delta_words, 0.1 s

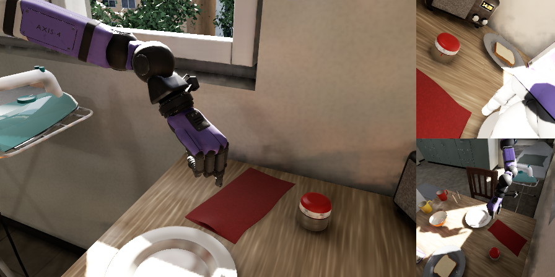R 6 348 509, 1 100 0, 79 -1 -62, 18, tips 15 22 122, 15 73 123, 6 37 87, -9 31 78, -18 32 70. Base. Camera 466, 1 46 89, 100 -2 0

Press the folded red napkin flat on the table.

R up 16 tipaway 0 close 1t500501500i500500500r500500500l500500501
